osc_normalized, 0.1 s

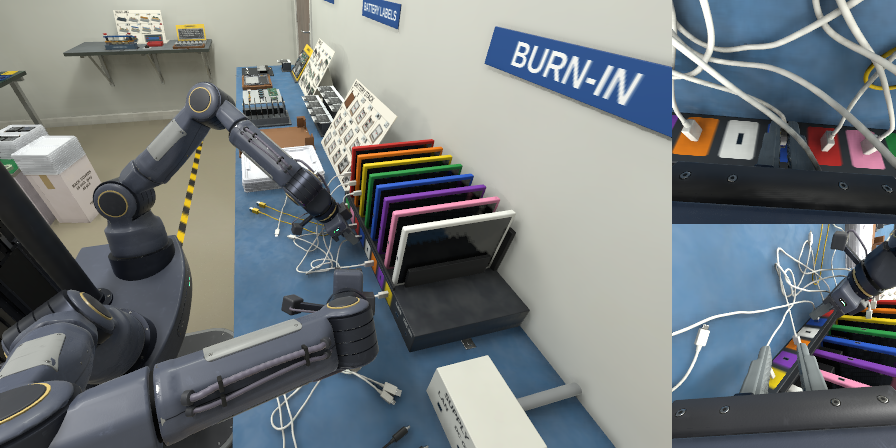R 554 -215 117, 23 76 -61, 17 59 79, 27. L 638 15 32, 57 0 -82, 0 100 0, 7. Base. Camera 432 -585 607, 20 74 -64, 97 -24 1

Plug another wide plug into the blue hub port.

[0.000, 0.000, 0.000, 0.000, 0.000, 0.000, 0.50, 0.009, 0.004, -0.006, 0.000, 0.000, 0.000, 0.92, 0.000, 0.000, 0.000]
